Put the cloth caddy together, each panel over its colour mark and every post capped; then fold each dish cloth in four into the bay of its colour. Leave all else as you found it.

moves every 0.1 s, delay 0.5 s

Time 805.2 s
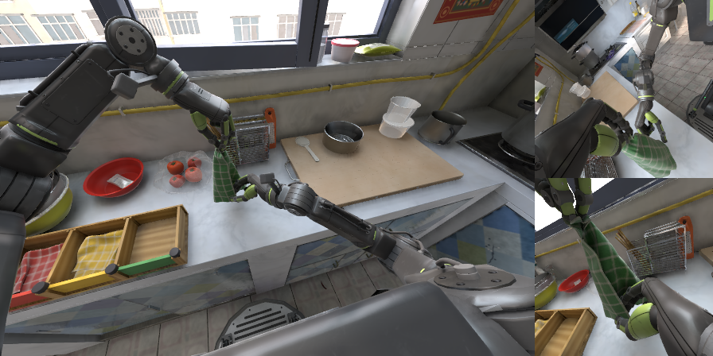C548 R472616328417554487485500599005t515539623i523559625m506559624r490540565l479539559e583617283 L469570334500600500400500495000t515453622i524446626m504447625r489457556l478458551e403553282 E485548

Rt500501501m500497501
Rt500505500i500495500m500495500
Rt500506500i500495500m500495500
Ri499494500m500494500
Ri499497499m500497499
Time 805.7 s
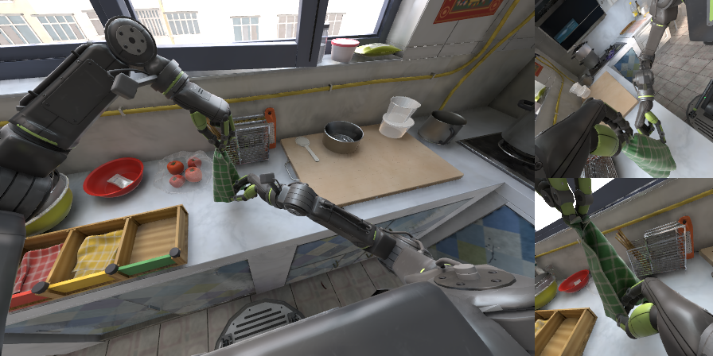C548 R472616328417554487485500599000t515540624i524555626m506555625r490540566l479539560e583617283 L469570334500600500400500495000t515453622i524446626m504447625r489457556l478458551e403553282 E485548

Rt501514495i498492497m499493496r500500498l500500499
Rt502523492i497490496m498489494r500500497l501500497
Rt502528489i496488495m498486493
Rr500500497l501500497
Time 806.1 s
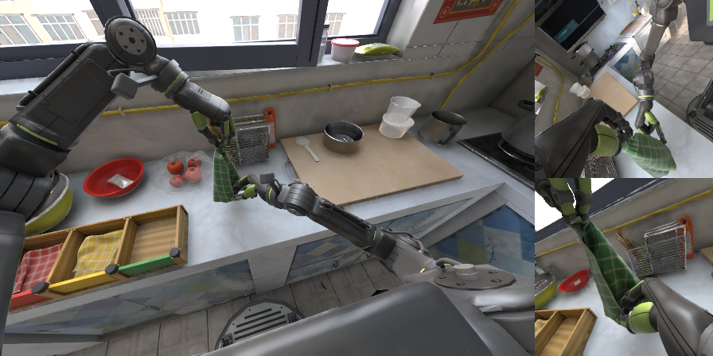C548 R472616328417554487485500599000t515540626i525552626m507552627r490540566l479539560e583617283 L469570334500600500400500495000t515453622i524446626m504447625r489457556l478458551e403553282 E485548

Rr500500497
Rl500500498
Rt502527490r500500497l500500498
Rl500500498
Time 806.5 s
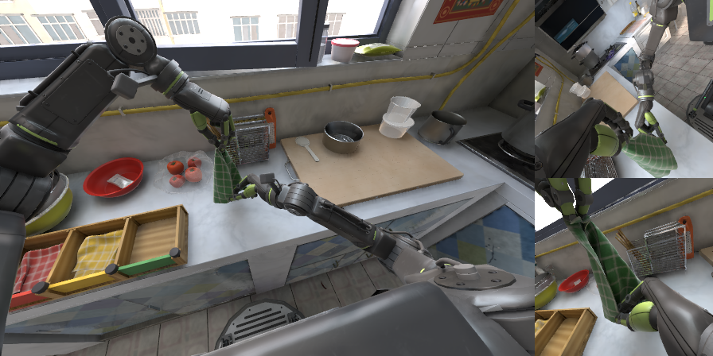C548 R472616328417554487485500599000t515540626i524549625m506550626r491540564l479539558e583617283 L469570334500600500400500495000t515453622i524446626m504447625r489457556l478458551e403553282 E485548

Rr499500497l500501498
Ri497488495r499501498l500501498
hold
Rr500501499l500501499
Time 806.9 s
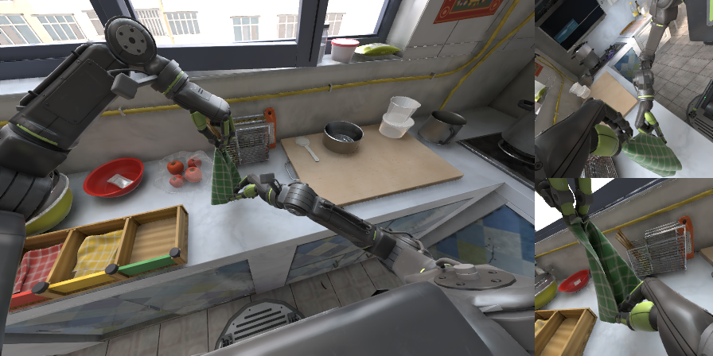C548 R472616328417554487485500599000t515541626i523549625m508549626r491540561l479539555e583617283 L469570334500600500400500495000t515453622i524446626m504447625r489457556l478458551e403553282 E485548

Rt502528489m497488493r500501499l500501499
hold
Rr500501499l500501499
Rr500502499
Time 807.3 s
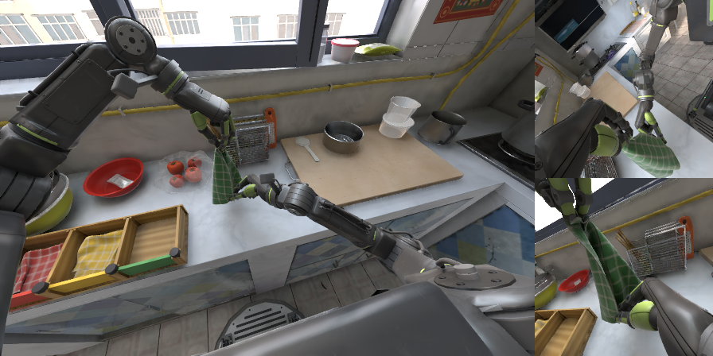C548 R472616328417554487485500599000t515541626i524549625m508549626r490540558l479540552e583617283 L469570334500600500400500495000t515453622i524446626m504447625r489457556l478458551e403553282 E485548

hold
hold
hold
hold
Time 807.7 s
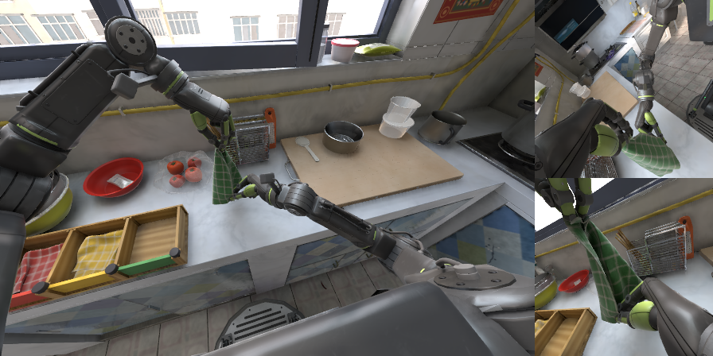C548 R472616328417554487485500599000t515541626i525548625m507549626r490541557l478541551e583617283 L469570334500600500400500495000t515453622i524446626m504447625r489457556l478458551e403553282 E485548

hold
hold
hold
hold
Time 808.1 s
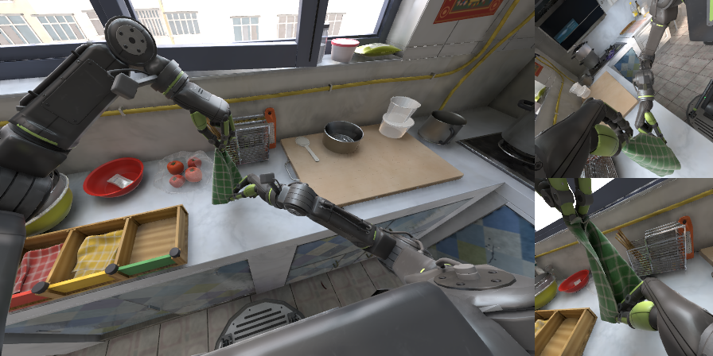C548 R472616328417554487485500599000t515541626i525548625m507549626r490543556l478542551e583617283 L469570334500600500400500495000t515453622i524446626m504447625r489457556l478458551e403553282 E485548

hold
hold
R501499500500500499500 L500499498t504475486i496516492m501514492
R503498501500499498500 L501499498t504478488i497514493m501513493
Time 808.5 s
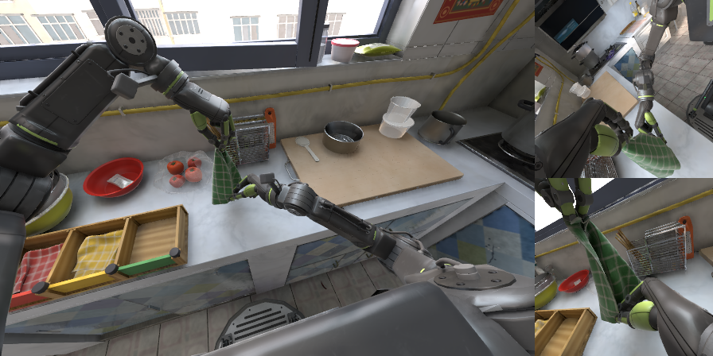C548 R472616328417554487485500599000t515541626i525548625m507549626r490543556l478542551e583617283 L469570334500600500400500495000t515453622i524446626m504447625r489457556l478458551e403553282 E485548

R506497502500497498500 L502500497t504481490i497513494m502511494
R509497504501496497500 L503500496t503483492i497512495m502510495
R512496507502495496500 L503500495t501484492i496511495
R515495509502494495500 L503500494t502485493m500510495
R516494509501493494500 L504500493
R517493509501492494500 L504500493t502486494i497511496
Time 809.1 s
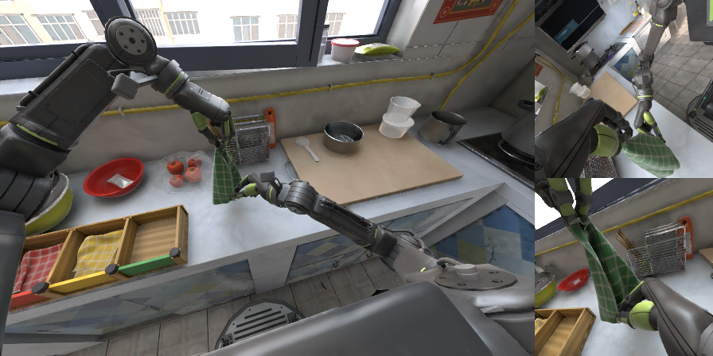C548 R474615329418556486483500599000t515541626i525548625m507549626r490543556l478542551e585615285 L469570333500600500400500495000t516453622i525446625m507447625r489457556l478458551e403553282 E485548

R517493509502492495500 L504500493i497510496m499509495e498497499
R517493510502492495500 L504500493
R515493511502492494500 L504500493
R512495510502491494500 L504502493
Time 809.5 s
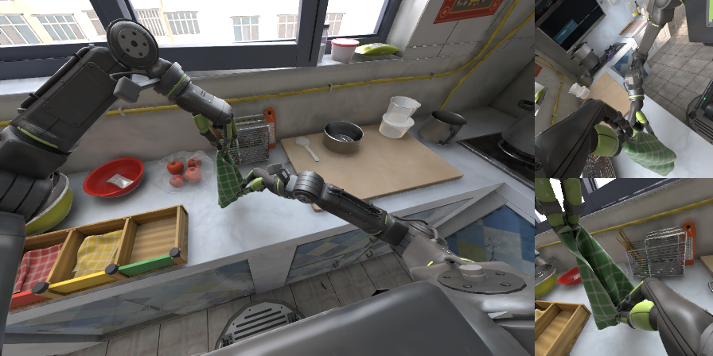C548 R480614332424562480474499597000t515541626i525548625m507550626r490543556l478542551e591607290 L471571331500600500400500495000t516453622i524446625m506447625r489457556l478458551e402554282 E485548

R509493510503491494500 L506500494
R507493510504490494500 L507500494500501500500
R505493510504489494500 L507501494
R504492511505488495500 L506501494
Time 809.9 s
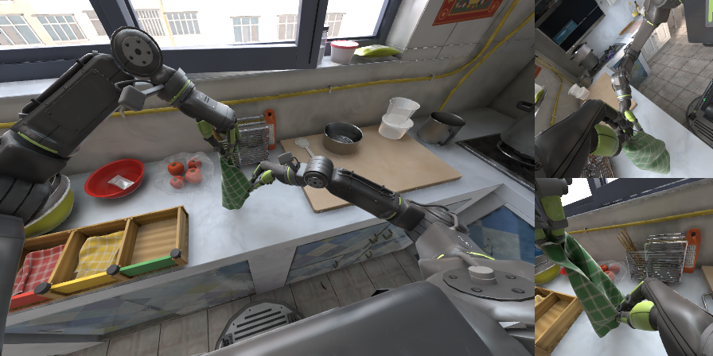C548 R488613337434569473461499592000t515541626i525548625m507550626r490543556l478542551e597598294 L473573329500600500400500495000t516454622i525446626m505447625r489457556l478458551e401555281 E485548

R503491510505488495500 L506501494500501500500t502487494
R503491510505488495500 L507501494
R503492510505488495500 L508501494500501500500
R504492510505488495500 L507501495
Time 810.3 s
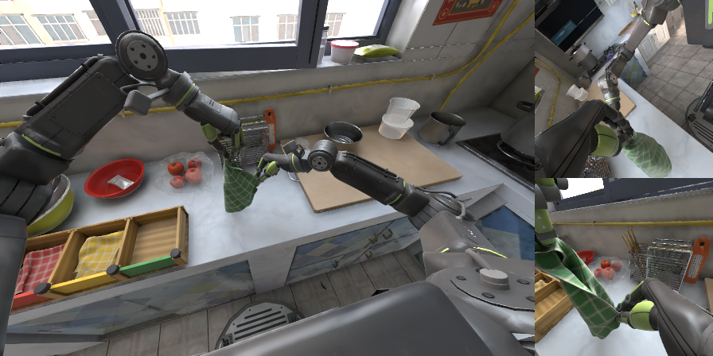C548 R491611341443576468449499586000t515541626i525548625m507550626r490543556l478542551e596592298 L476573327500600500400500495000t516454622i525446626m505447625r489457556l478458551e402555282 E485548

R503492509505488494500 L507501495500501500500
R502492509505488494500 L508501494
R502492510505488494500 L507500494500501499500
R503491510505488495500 L506500494
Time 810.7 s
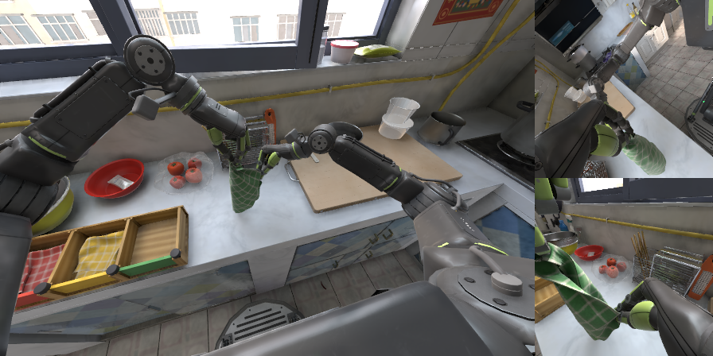C548 R493608346455582464434497575000t515541626i525548625m507550626r490543556l478542551e592589303 L479574325500600500400500497000t516454622i525446626m505447625r489457556l478458551e403555283 E485548

R502491510505488495500 L507501494501501500500
R501491509505488496500 L507502494
R499490508506489496500 L507502495500501500500
R498489506507489497500 L508503495
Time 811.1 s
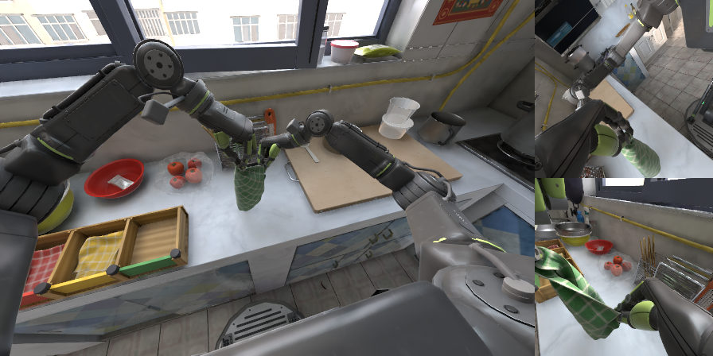C548 R495606351468587463422498562000t515541626i525548625m507550626r490543556l478542551e587585309 L483575323500600499400500498000t516454622i525446626m505447625r489457556l478458551e404556283 E485548

R496489504507488497500 L508504495500501500500
R495489503507488498500 L508504495500501500500
R494489502508489499500 L508504496500501500500
R495488502508489499500 L509505496500501500500
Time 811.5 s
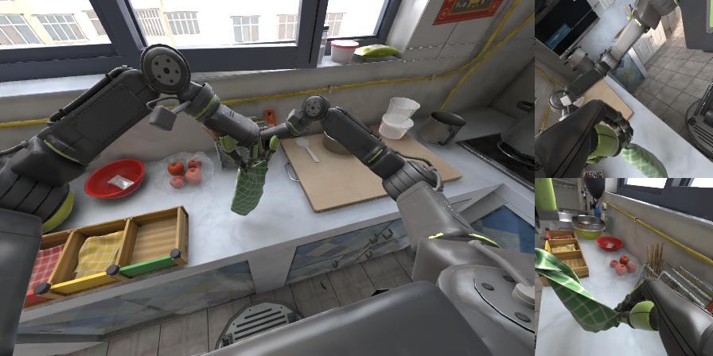C548 R496602355480592466412499547000t515542626i525548625m507550626r490543556l478542551e581581313 L486576322500600500400500499000t516454622i524446626m505447625r489457556l478458551e406557284 E485548

R495489502507488498500 L509506496500501500500
R495489503507488498500 L509506496500501500500
R494489502508488499500 L508505496
R494488502508489499500 L509505496500501499500
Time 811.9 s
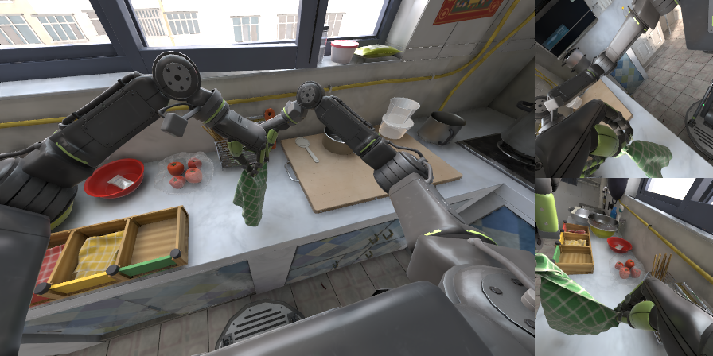C548 R495598357488596473405497531000t515542626i525548625m507550627r490543556l478542551e576578316 L490579320500600500400500500000t516454622i524446626m505447625r489457556l478458551e408558285 E485548

R495487502507489499500 L509505496
R496487503507488498500 L509505496500501500500
R495488503507488498500 L508504496500502500500
R495489503507490499500 L508504496e504500502
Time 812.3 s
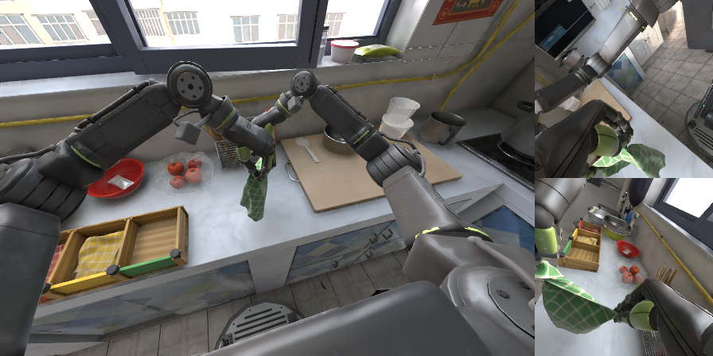C549 R493594359495599484401496511000t515542626i525548625m507550627r490543556l478542551e571574319 L494582319500600500400500502000t515454622i524446626m505447625r489457556l478458551e410559286 E485548

R496491502506491499500 L507504496500501500500
R497493502505493499500 L505503495
R497493502504495499500 L504501495
R498496501
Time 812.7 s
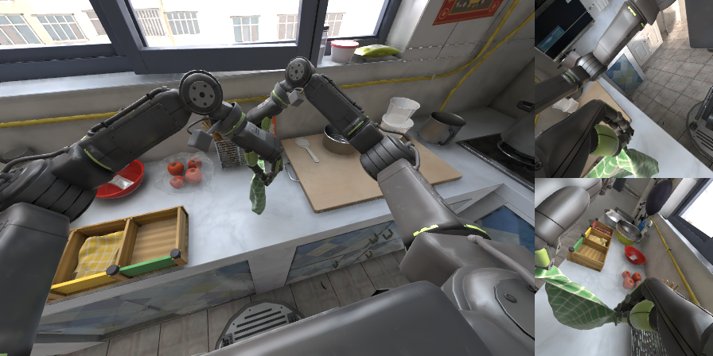C548 R492589361499600492400498496000t515542626i525548625m507550627r490543556l478542551e566570321 L498584319500600500400500504000t515454622i524446626m505447625r489457556l478458551e412560287 E485548

R499497501501499500500
L501500495
hold
Lm501508496
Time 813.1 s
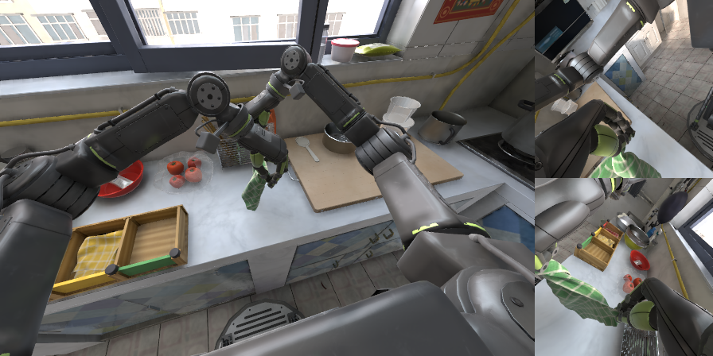C548 R490586362500600499401500484000t515542626i525548625m507550627r490543556l478542551e563567322 L500584318500600500400500504000t515454622i524446626m505447625r489457556l478458551e414559288 E485548

hold
hold
hold
hold
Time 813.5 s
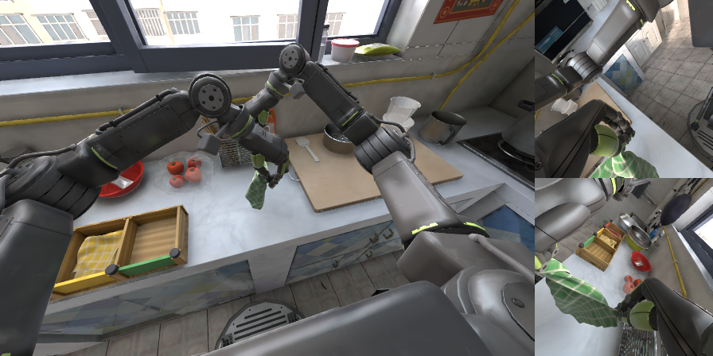C548 R490585362501600500402501483000t515542626i525549625m507550627r490543556l478542551e562567322 L500585318500600501400500504000t515454622i524446626m505447625r489457556l478458551e414559288 E485548

hold
hold
hold
hold
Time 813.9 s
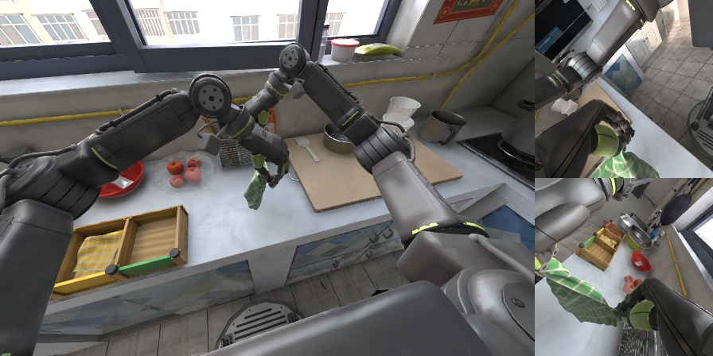C548 R490585362501600500402501483000t515542626i525549625m507550627r490543556l478542551e562567322 L500585318500600501400500504000t516454622i524446626m506447625r489457556l478458551e414559288 E485548

hold
hold
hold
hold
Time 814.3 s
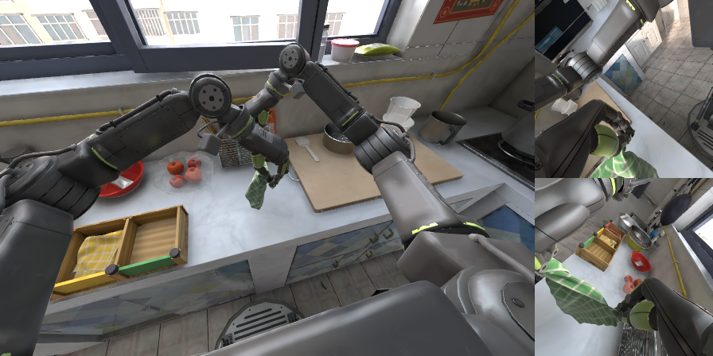C548 R490585362501600500402501483000t515542626i525549625m507550627r490543556l478542551e562567322 L500585318500600501400500504000t516454622i524446626m506447625r489457556l478458551e414559288 E485548

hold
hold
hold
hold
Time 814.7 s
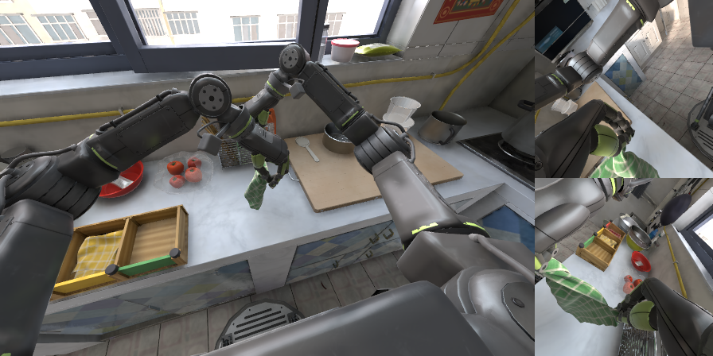C548 R490585362501600500402501483000t515542626i525549625m507550627r490543556l478542551e562567322 L500585318500600501400500504000t516454622i524446626m506447625r489457556l478458551e414559288 E485548

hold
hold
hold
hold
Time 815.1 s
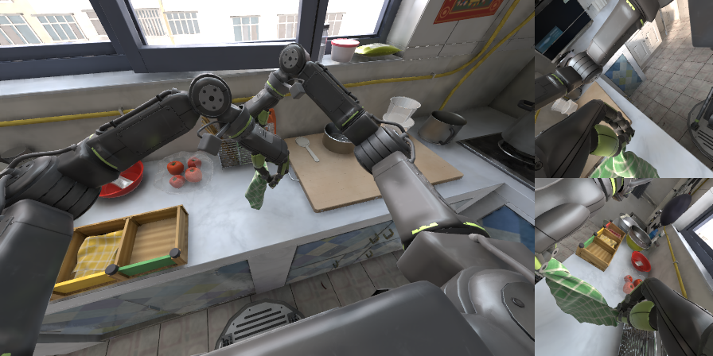C548 R490585362501600500402501483000t515542626i525549625m507550627r490543556l478542551e562567322 L500585318500600501400500504000t516454622i524446626m506447625r489457556l478458551e414559288 E485548

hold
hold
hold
L500499496
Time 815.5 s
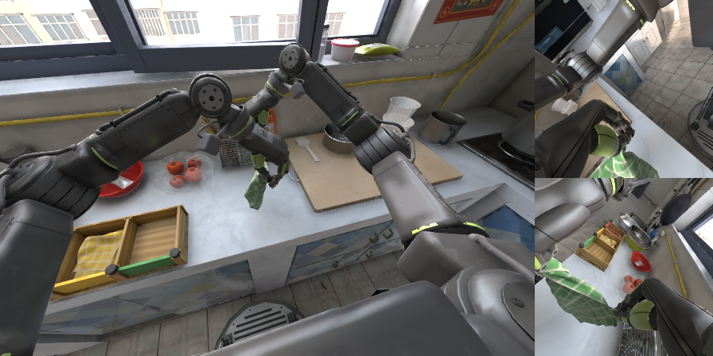C548 R490585362501600500402501483000t515542626i525549625m507550627r490543556l478542551e562567322 L500585318500600501400500504000t516454622i524446626m506447625r489457556l478458551e414559288 E485548

L500499497
R500498500 L500499498t501493497i498506497m500505497r500501502l500501501
R500498498 L499499498t500504500i499500499m500498499r500502506l501502505
L498497498t499520502i500487500m500486500r501503507l500501506
L497495497499499500500t499513503i499495500m500493501r500501507l501501507
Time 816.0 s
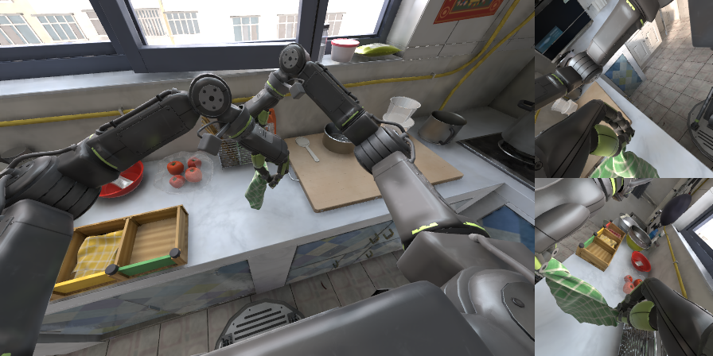C548 R490585362501600500402501483000t515542626i525549625m507550627r490543556l478542551e562567322 L500585319500600501400500504000t516454622i524446626m506447625r489457556l478458551e414559288 E485548

R499499498 L495493496500497500500t499520501i499485500m500484501
L493491494500495500500i499489500r500500502
R500498497 L491489492501492500500i500491500r500500502
R500497497500501500500 L490490491502491500500t500502500i500498500m500498500r500500501
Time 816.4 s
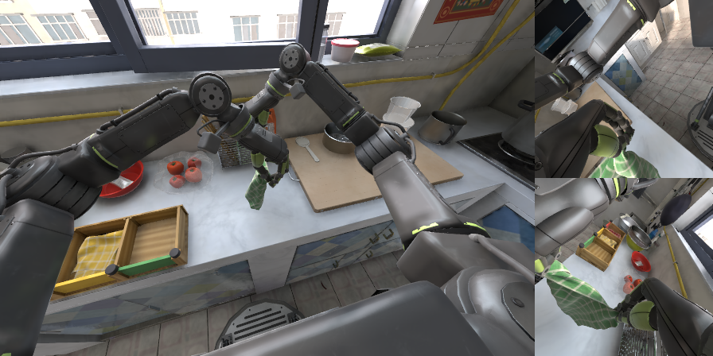C548 R490585362500600501401500483000t515542626i525548625m507550627r490543556l478542551e563567322 L500584319500600500400500505002t516460623i524443625m506443624r490460561l478460555e414559288 E485548

R499495497500502500500 L489495492504491501500t500503500i500497500m500498500
R498493498500503500500 L488500493506491501500
R497491498500503500500 L487506494508492501500i500498500
R497490497500503500500 L486510495509492502500
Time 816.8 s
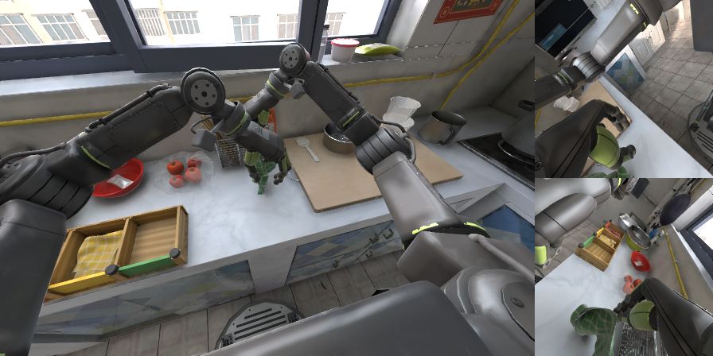C549 R490585362500600500401500483000t515542626i525548625m507550627r490543556l478542551e563567322 L498581317500600500400500497036t515479624i523428625m506427625r490460565l479461559e411557286 E485548

R497490497500503500500 L486511496510492503500
R498491497501503500500 L486511496510492503500
R498491497501504500500e501494501 L487511496510492502500
R499490497500504500500e501493501 L487512496510492502500
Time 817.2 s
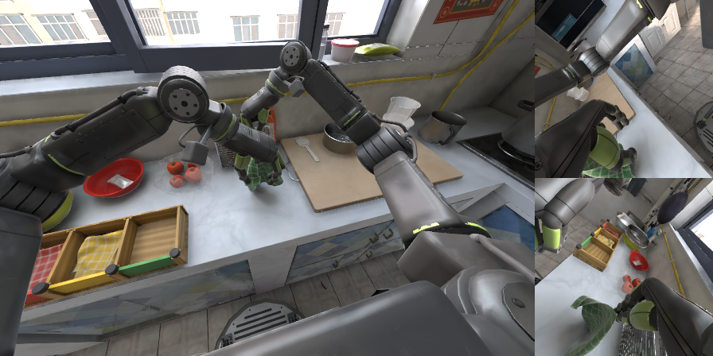C548 R490582361500600500401500487000t515542626i525548625m507550627r490543556l478542551e563566322 L492582315498599510402499482041t515481624i523425626m506426625r490460566l479461559e403556283 E485548

R499490497500503500500e500494501 L488511497510492503500e489500490
R499491497500503500500 L489511498510492504500
R499492498500504500500 L492512501510492504500
R499491498500504500500 L496513503510492504500
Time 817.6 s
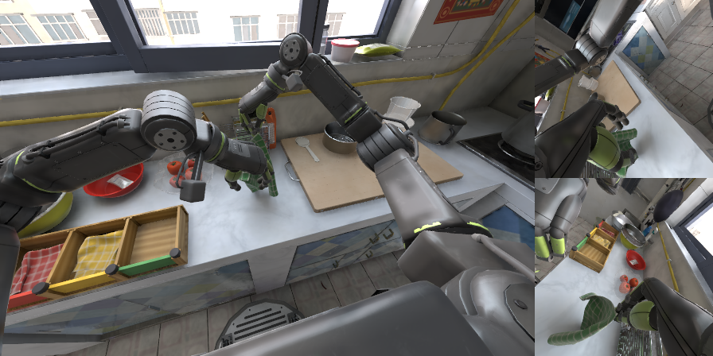C548 R489579361500600500400500492000t515542626i525548625m507550627r490543556l478542551e564564322 L487586314492597522404499472041t515481624i523425626m506425625r490460566l479461559e397557278 E485548

R499490498500503500500 L497514504510492505500
R498490498500503500500 L497514505510492505500t500499500i500501500
R498492497500503500500 L497512505509492505500t501494500i500503500m500503500r500500499
R498493497500503500500 L497510504508493504500t500499500i500501500m500501500r500500501
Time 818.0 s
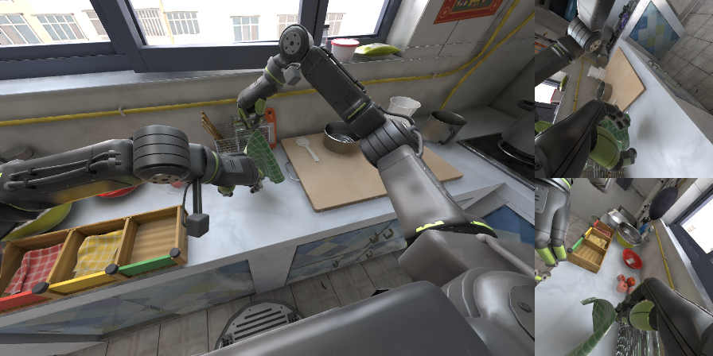C548 R489576360500600500400500497000t515542626i525548625m507550627r490543556l478542551e564562323 L482591314484592535408499460041t515481624i523425626m506425625r490460566l479461559e394557275 E485548

R499494498 L498507502506495503500t501494499i500504499m500504499r500500499l500500499
R499495498500501500500 L498504501504497502500t500501500i501500500m500499500r500500501l500501500
R499497498500501500500 L499501500i500499500m500499500
hold
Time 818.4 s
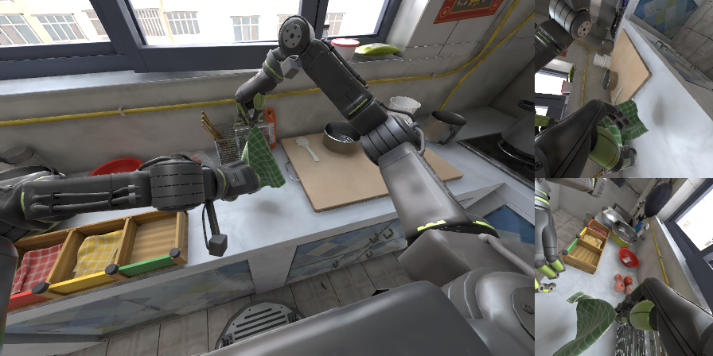C548 R488572360500600500400500502000t515542626i525548625m507550627r490543556l478542551e564560323 L480597317473585545414500449038t515480624i523426626m506426625r490460566l479461559e396561278 E485548

hold
hold
hold
hold
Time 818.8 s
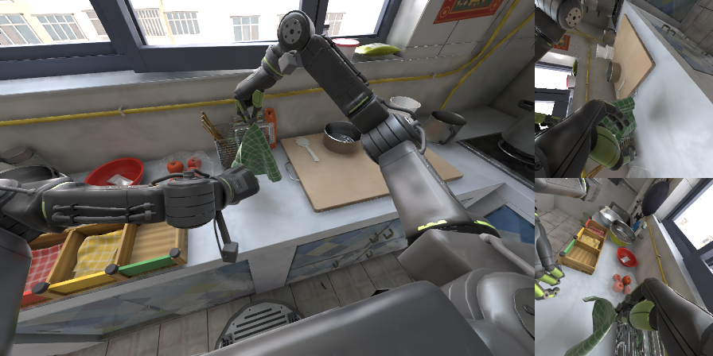C548 R487570359500600500400500504000t515542626i525548625m507550627r490543556l478542551e563559323 L479599318468581549417500445035t515478624i524428625m506427625r490460566l478461559e398563279 E485548

hold
hold
hold
hold
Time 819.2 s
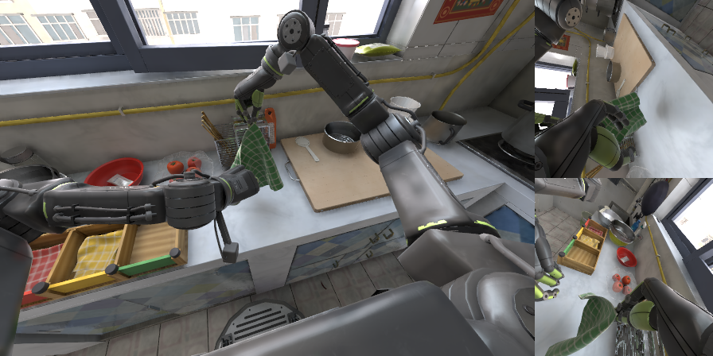C548 R487571359500600500400500504000t515542626i525548625m507550627r490543556l478542551e563559323 L479599318468581549417500445037t515479624i523427625m506427625r490460566l478461559e398563279 E485548

hold
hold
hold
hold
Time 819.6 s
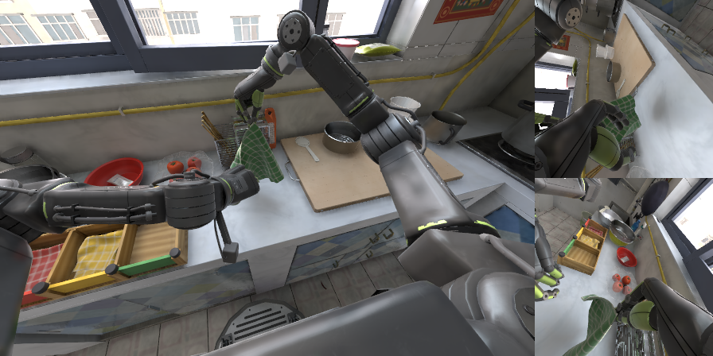C548 R487571359500600500400500504000t515542626i525548625m507550627r490543556l478542551e564559323 L479599318468581549417500445037t515479624i523427625m506427625r490460566l478461559e398563279 E485548

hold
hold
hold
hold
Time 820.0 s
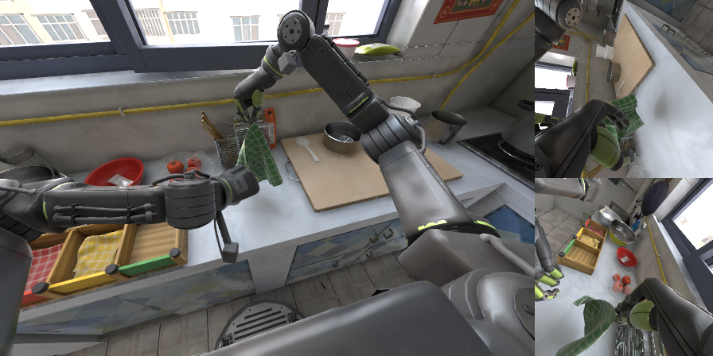C548 R487571359500600500400500504000t515542626i525548625m507550627r490543556l478542551e564559323 L479599318468581549417500445037t515479624i523427625m506427625r490460566l478461559e398563279 E485548

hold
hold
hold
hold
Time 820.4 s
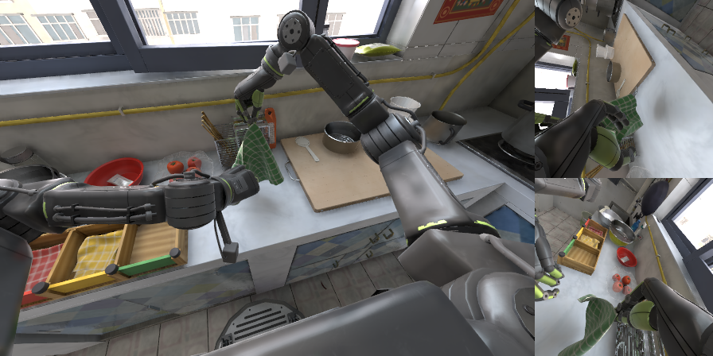C548 R487571359500600500400500504000t515542626i525548625m507550627r490543556l478542551e564559323 L479599318468581549417500445037t515479624i523427625m506427625r490460566l478461559e398563279 E485548

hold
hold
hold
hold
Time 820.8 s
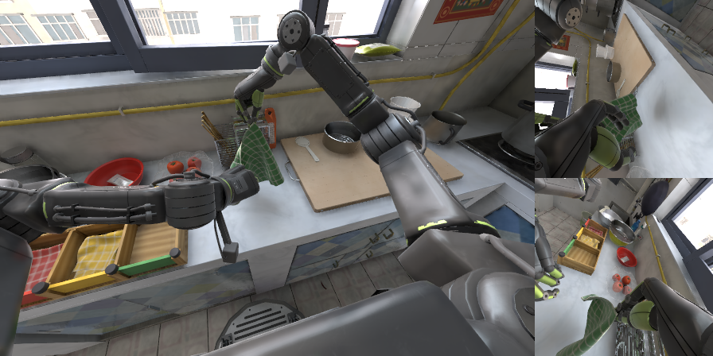C548 R487571359500600500400500504000t515542626i525548625m507550627r490543556l478542551e564559323 L479599318468581549417500445037t515479624i523427625m506427625r490460566l478461559e398563279 E485548

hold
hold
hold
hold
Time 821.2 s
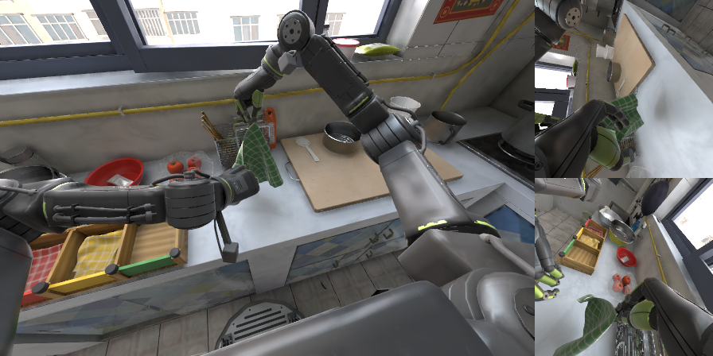C548 R487571359500600500400500504000t515542626i525548625m507550627r490543556l478542551e564559323 L479599318468581549417500445037t515479624i523427625m506427625r490460566l478461559e398563279 E485548

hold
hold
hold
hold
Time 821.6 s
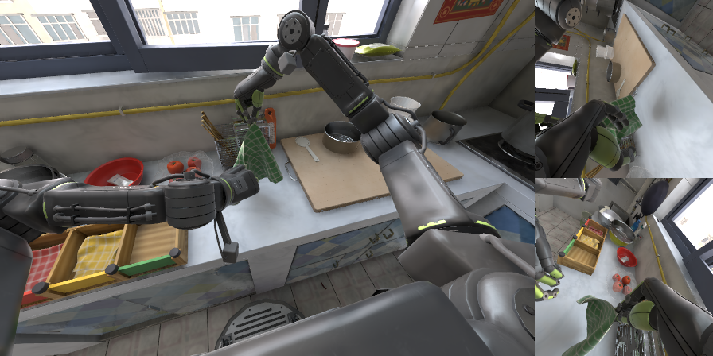C548 R487571359500600500400500504000t515542626i525548625m507550627r490543556l478542551e564559323 L479599318468581549417500445037t515479624i523427625m506427625r490460566l478461559e398563279 E485548

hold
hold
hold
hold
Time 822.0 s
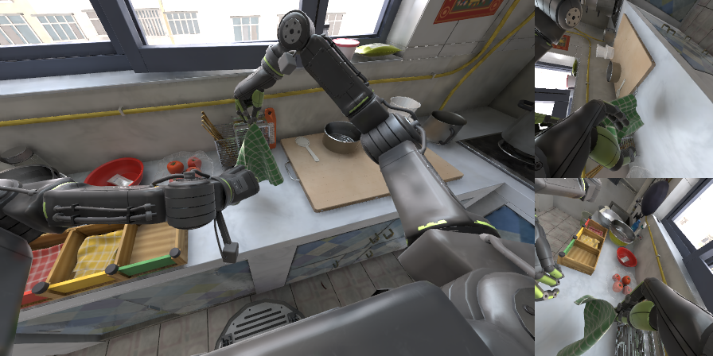C548 R487571359500600500400500504000t515542626i525548625m507550627r490543556l478542551e564559323 L479599318468581549417500445037t515479624i523427625m506427625r490460566l478461559e398563279 E485548

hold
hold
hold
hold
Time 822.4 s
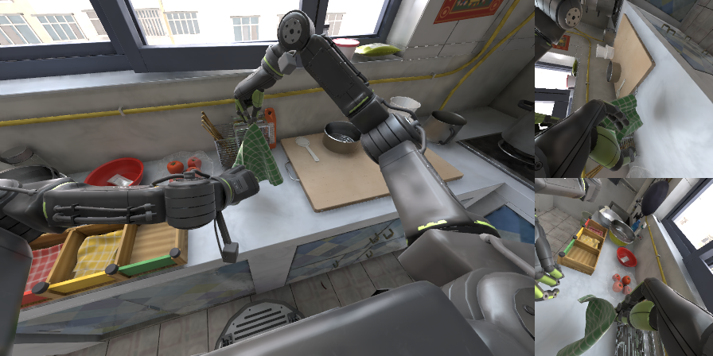C548 R487571359500600500400500504000t515542626i525548625m507550627r490543556l478542551e564559323 L479599318468581549417500445037t515479624i523427625m506427625r490460566l478461559e398563279 E485548

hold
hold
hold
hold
